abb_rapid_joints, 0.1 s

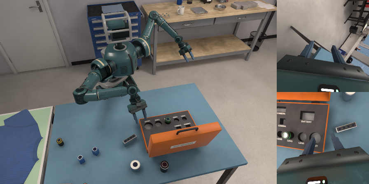R joints 108 58 -100 113 -106 81 72, 512 -273 926, 47 -12 -88, -26 -97 -1, 52. L joints 34 131 -60 121 132 -16 -114, 357 523 918, 71 0 -71, 71 -1 71, 60. Torso joints 269. Base. Camera 1025 -789 1857, -52 51 -69, 71 70 -3
T_ROB_R: MoveAbsJ [107.8,57.7,-99.5,112.9,-106.2,81.4,71.6], vmax, fine, tool0;
T_ROB_R: g_MoveTo 52.3;
T_ROB_L: MoveAbsJ [34.1,131.3,-60.0,120.7,132.3,-16.2,-114.0], vmax, fine, tool0;
T_ROB_L: g_MoveTo 59.6;
Set_torso [269.5];
Set_base [0.0,0.0,0.0];

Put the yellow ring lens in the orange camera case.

T_ROB_R: MoveAbsJ [111.2,64.4,-101.8,116.8,-106.2,84.7,74.6], vmax, fine, tool0;
T_ROB_R: g_MoveTo 53.9;
T_ROB_L: MoveAbsJ [34.0,131.5,-59.8,120.8,132.4,-16.3,-113.9], vmax, fine, tool0;
Set_torso [268.5];
Set_base [0.3,0.1,0.0];
